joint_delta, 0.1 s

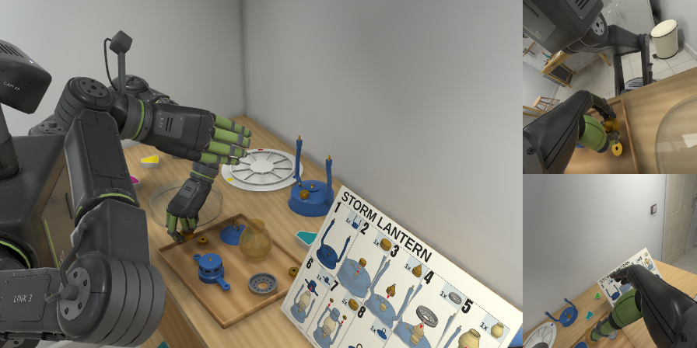R joints 118 34 -61 126 -104 93 -43, 378 -6 452, 34 73 -60, 91 -41 2, 96, tips 15 -12 123, 21 106 124, 4 106 125, -13 107 122, -28 104 102. L joints 83 73 -96 118 120 -80 -94, 285 257 51, 0 -1 -100, 69 73 0, 23, tips 16 -27 124, 23 -63 125, 6 -67 125, -10 -40 59, -21 -40 53. Torso joints 358. Base. Camera 414 -817 870, 5 85 -53, 100 -7 -2

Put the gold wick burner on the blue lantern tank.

L513502516505515480515485t501486496i499506498m500508497r500499498l500499499 B500500500
